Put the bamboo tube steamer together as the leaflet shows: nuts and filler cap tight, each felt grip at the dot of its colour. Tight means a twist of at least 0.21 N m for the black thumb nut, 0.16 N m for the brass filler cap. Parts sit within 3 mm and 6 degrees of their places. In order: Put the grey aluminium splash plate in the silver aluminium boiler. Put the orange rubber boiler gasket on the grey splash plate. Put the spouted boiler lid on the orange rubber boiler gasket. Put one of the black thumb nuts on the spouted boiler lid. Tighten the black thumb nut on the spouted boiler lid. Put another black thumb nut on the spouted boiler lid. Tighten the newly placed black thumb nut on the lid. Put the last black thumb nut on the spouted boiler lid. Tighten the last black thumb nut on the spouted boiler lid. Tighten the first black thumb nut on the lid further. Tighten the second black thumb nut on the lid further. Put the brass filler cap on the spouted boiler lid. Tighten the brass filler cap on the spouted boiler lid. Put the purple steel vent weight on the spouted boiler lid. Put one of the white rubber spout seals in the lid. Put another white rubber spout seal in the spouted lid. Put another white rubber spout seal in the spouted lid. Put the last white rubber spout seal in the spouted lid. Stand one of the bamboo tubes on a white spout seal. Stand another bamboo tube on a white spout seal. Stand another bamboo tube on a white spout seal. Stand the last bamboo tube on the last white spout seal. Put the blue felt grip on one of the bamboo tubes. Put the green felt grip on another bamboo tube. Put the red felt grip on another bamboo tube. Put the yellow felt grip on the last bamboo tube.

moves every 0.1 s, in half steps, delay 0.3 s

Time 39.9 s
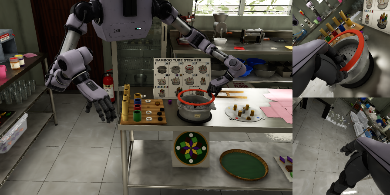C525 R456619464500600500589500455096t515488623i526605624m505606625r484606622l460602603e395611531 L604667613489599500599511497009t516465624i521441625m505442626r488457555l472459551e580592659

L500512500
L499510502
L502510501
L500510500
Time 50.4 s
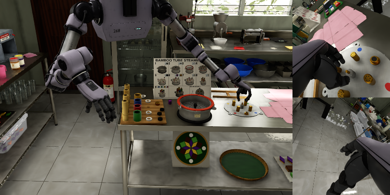C525 R456619464500600500589500455096t515488623i526605624m505606625r484606622l460602603e395611531 L661684635500600500400500496034t515478624i523428625m505429625r489460566l473462559e570598665

L500544500
L501540498
L503534499500500500500
L503530499
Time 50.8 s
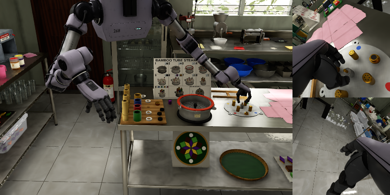C525 R456619464500600500589500455096t515488623i526605624m505606625r484606622l460602603e395611531 L661690635500600500400500496034t515478624i523428625m505429625r489460566l473462559e569602659

L501518498
hold
hold
hold
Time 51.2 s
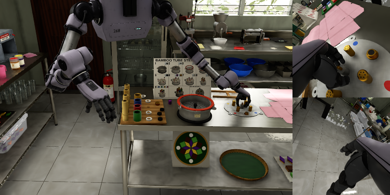C525 R456619464500600500589500455096t515488623i526605624m505606625r484606622l460602603e395611531 L661696634500600500400500496034t515478624i523428625m505429625r489460566l473462559e569606652

hold
hold
L497500501
hold
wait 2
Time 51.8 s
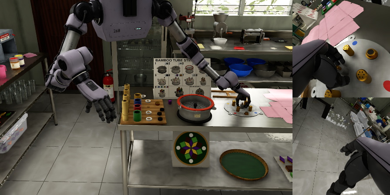C525 R456619464500600500589500455096t515488623i526605624m505606625r484606622l460602603e395611531 L661696634500600500400500496034t515478624i523428625m505429625r489460566l473462559e569606652

Lt500498500i500502500m500502500
Lt500494500i499505500m500505500
L503500499t500491500i499509500m500509500
Lt500490500i499510500m500510500
Lt500493499i500504499m500504499r500500499
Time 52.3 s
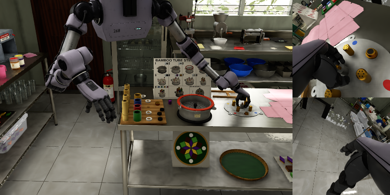C525 R456619464500600500589500455096t515488623i526605624m505606625r484606622l460602603e395611531 L661696634500600500400500496032t515477624i523429625m505430625r489460566l473462559e569606652

Lt501484495i500506498m500506497r500500497l500500498
Lt503474489i499511495m500510494
Lt503474489r500500497l500500497
L502498501t503474489i499513495m500512494r500500497
